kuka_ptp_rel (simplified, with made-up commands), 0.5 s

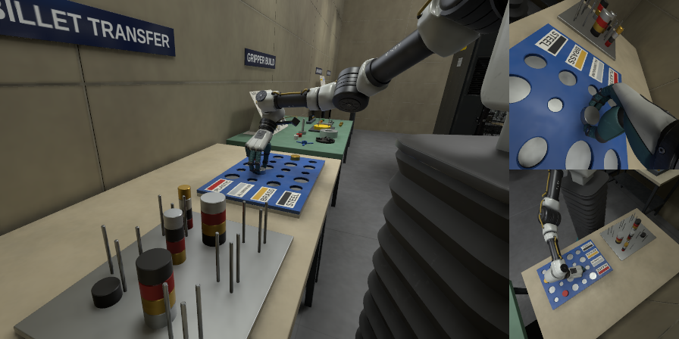R joints 19 57 47 90 -86 -96, 343 -593 27, 0 0 -100, 54 84 0, 37, tips 14 21 124, 24 72 125, 6 72 125, -10 43 56, -22 41 51. Torso joints 457. Base. Camera 368 284 339, 0 -94 -34, -100 -1 3

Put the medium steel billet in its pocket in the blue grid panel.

PTP_REL {A1 -12.95, A2 6.85, A3 23.78, A4 8.74, A5 9.94, A6 20.08}
GRIP(56.2)
SET_thumb({thumb_x 0.8, thumb_y -8.1, thumb_z 0.2})
SET_index({index_x 0.2, index_y 8.7, index_z 0.0})
SET_middle({middle_x 0.0, middle_y 7.9, middle_z 0.1})
SET_ring({ring_x 0.2, ring_y -1.6, ring_z 6.0})
SET_little({little_x 0.7, little_y -3.4, little_z 5.4})
